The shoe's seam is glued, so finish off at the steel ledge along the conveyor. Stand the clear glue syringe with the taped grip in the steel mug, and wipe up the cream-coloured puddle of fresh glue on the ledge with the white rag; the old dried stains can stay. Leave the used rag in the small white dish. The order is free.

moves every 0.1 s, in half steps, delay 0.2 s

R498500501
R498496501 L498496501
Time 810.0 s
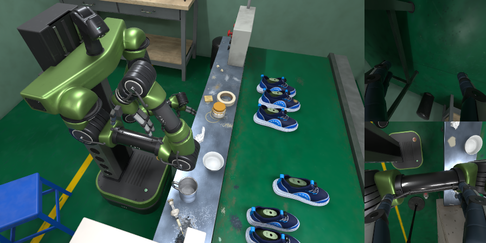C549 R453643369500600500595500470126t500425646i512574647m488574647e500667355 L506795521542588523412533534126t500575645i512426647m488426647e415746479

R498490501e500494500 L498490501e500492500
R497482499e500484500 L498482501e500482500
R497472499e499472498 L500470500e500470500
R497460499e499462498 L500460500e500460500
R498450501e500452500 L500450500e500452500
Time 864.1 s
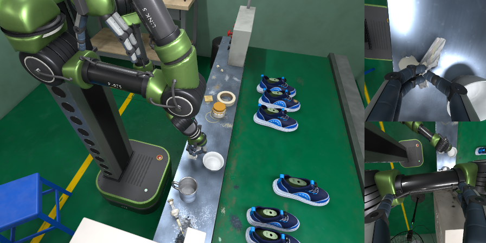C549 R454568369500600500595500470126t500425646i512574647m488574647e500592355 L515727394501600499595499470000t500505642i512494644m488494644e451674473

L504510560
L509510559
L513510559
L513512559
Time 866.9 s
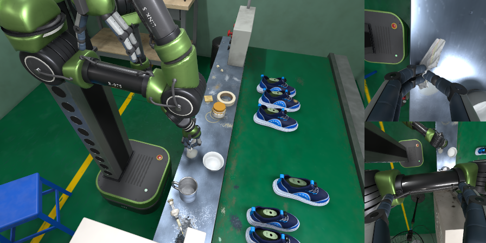C549 R453568369500600500595500470126t500425646i512574647m488574647e500592355 L508727402501600499595499470000t500505642i512494644m488494644e446675481

L518508483
L526508485
L532508486
L533508488
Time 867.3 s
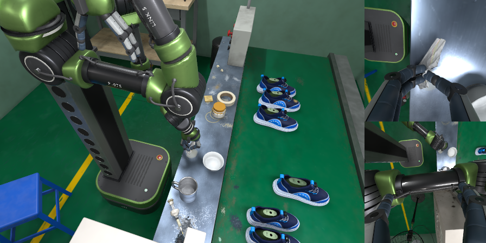C549 R453568369500600500595500470126t500425646i512574647m488574647e500592355 L509727399501600499595499470000t500505642i512494644m488494644e448674478

L529506485
L518506483
L503508486
L486508490
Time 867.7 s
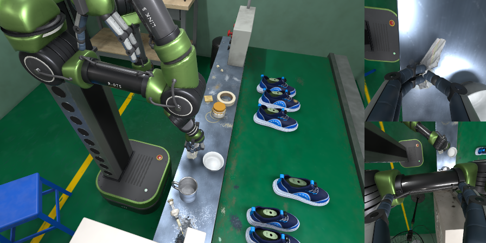C549 R453568369500600500595500470126t500425646i512574647m488574647e500592355 L513727396500600499595500470000t500505642i512494644m488494644e450674474

L473506496
L465508502
L460508505
L461508507
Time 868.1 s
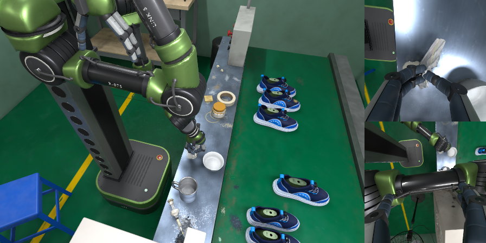C549 R454568369500600500595500470126t500425646i512574647m488574647e500592355 L512727394501600499595499470000t500505642i512494644m488494644e450674474

L462508504
L470508499
L482508495
L499510488
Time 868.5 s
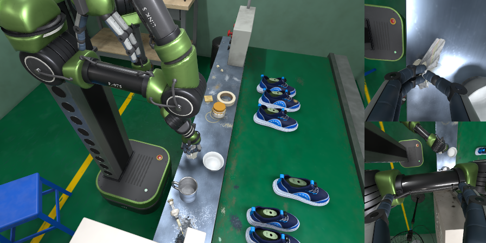C549 R453568369500600500595500470126t500425646i512574647m488574647e500592355 L507727394501600499595499470000t500505642i512494644m488494644e448674476

L512510485
L522508483
L528508484
L531508482
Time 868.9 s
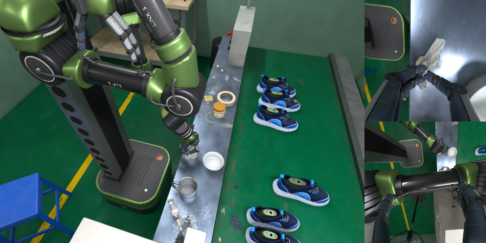C549 R453568369500600500595500470126t500425646i512574647m488574647e500592355 L507727393501600499595499470000t500505642i512494644m488494644e449674474

L523508484
L512508485
L495506489
L481506493
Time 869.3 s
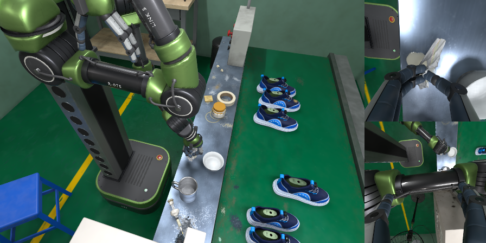C549 R453568369500600500595500470126t500425646i512574647m488574647e500592355 L511727390500600499595500470000t500505642i512494644m488494644e452673470

L470506499
L463508503
L460508505
L460508508
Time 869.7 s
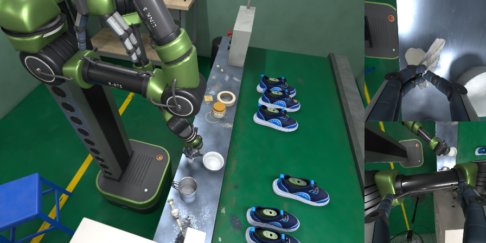C549 R454568369500600500595500470126t500425646i512574647m488574647e500592355 L509727388501600499595499470000t500505642i512494644m488494644e451673471

L467508505
L477508498
L492510491
L507508486
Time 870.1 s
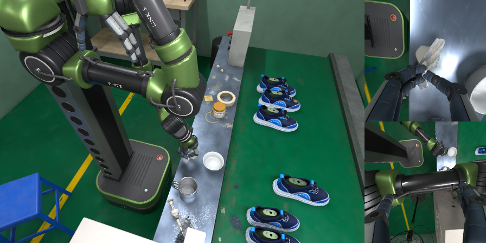C549 R453568369500600500595500470126t500425646i512574647m488574647e500592355 L504727388501600499595499470000t500505642i512494644m488494644e449674472

L518508483
L527508482
L525508483
L516508484
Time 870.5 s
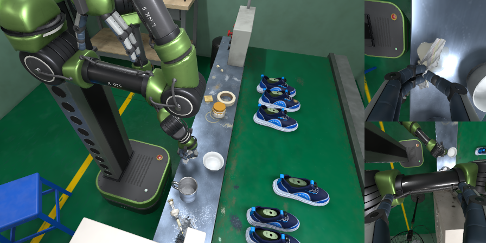C549 R453568369500600500595500470126t500425646i512574647m488574647e500592355 L505727386501600499595499470000t500505642i512494644m488494644e451673469

L500508490
L485506496
L471506500
L463508503
